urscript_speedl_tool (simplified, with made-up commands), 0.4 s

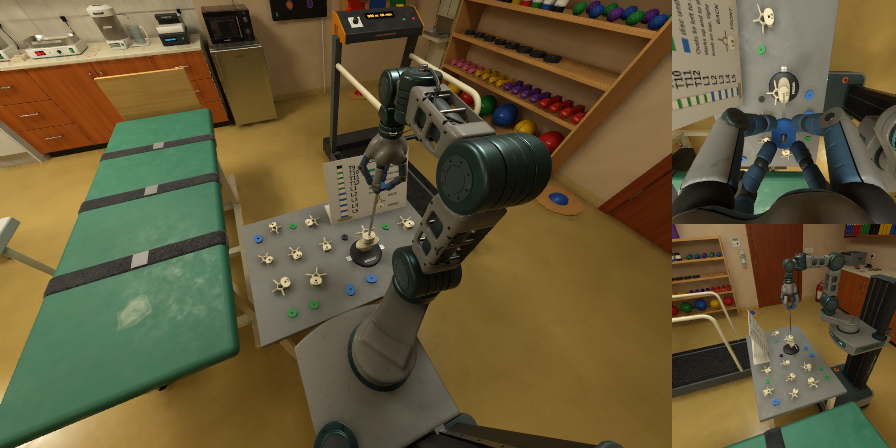R 132 450 515, 0 100 0, -39 0 -92, 34, tips 0 -25 157, 26 0 157, 0 28 157, -28 0 157. Base. Head -22 52. Camera 855, 0 78 62, 100 0 0

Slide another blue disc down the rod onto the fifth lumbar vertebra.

speedl(in_tool([0.001, 0.002, 0.016, 0.00, 0.00, 0.00]), a=5)
rq_move(225)
set_thumb([0.000, 0.000, 0.000])
set_index([0.000, 0.000, 0.000])
set_middle([0.000, 0.000, 0.000])
set_ring([0.000, 0.000, 0.000])
set_base([0.000, 0.000, 0.000])
set_head([0.00, 0.00])
